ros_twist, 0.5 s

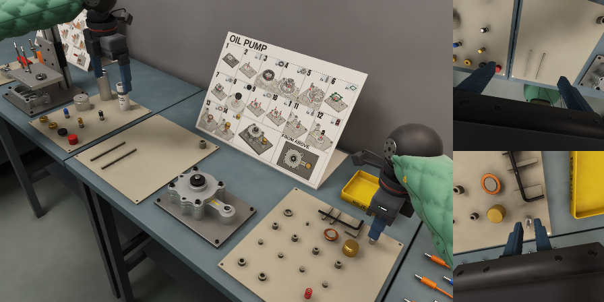R 823 -328 830, 0 0 -100, 100 0 0, 20. L 699 360 982, -1 0 -100, 0 -100 0, 110. Base. Camera 251 -380 1388, 62 50 -61, 64 -77 3

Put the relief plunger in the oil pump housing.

right_twist: {linear: {x: 0.000, y: 0.001, z: -0.001}, angular: {x: 0.01, y: -0.01, z: 0.00}}
right_gripper: {position: 0.014}
left_twist: {linear: {x: 0.000, y: 0.000, z: 0.000}, angular: {x: 0.00, y: 0.00, z: 0.00}}
left_gripper: {position: 0.110}
cmd_vel: {linear: {x: 0.000, y: 0.000}, angular: {z: 0.000}}
